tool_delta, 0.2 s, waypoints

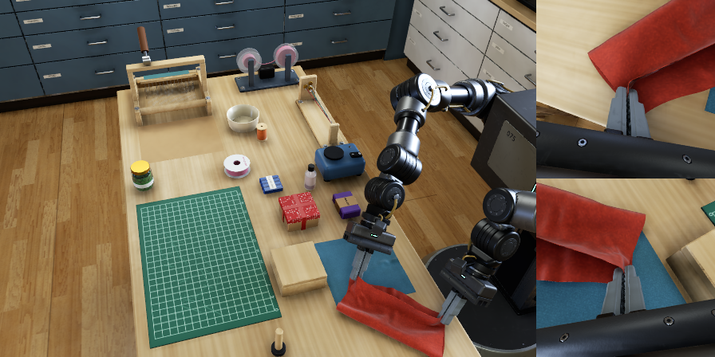R 212 969 699, -31 72 -61, -94 -32 10, 2. L 396 970 585, -43 79 -43, -36 29 89, 2. Camera 1816, 0 68 73, 100 0 0

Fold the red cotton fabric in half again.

R499499501501499500502 L499501501500500500501
